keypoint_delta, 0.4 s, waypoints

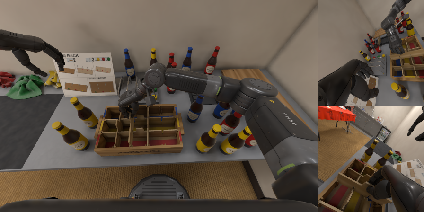R -123 455 296, -6 99 -12, -100 -6 -4, 0, tips 14 41 124, 20 54 126, 4 56 125, -12 49 122, -28 51 109. L -377 271 368, 7 100 5, -82 9 -57, 40, tips 15 -19 125, 21 -74 125, 4 -74 126, -13 -75 122, -28 -76 110. Base. Head 0 52. Camera 1415, 0 79 61, 100 0 0

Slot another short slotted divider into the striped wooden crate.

R500506503500499496500499496t500513495i499491497m500496498r500501500l500501500 L500500500496501498503500503t500500500m500500500r500500500l500501500 B500500500 E499500
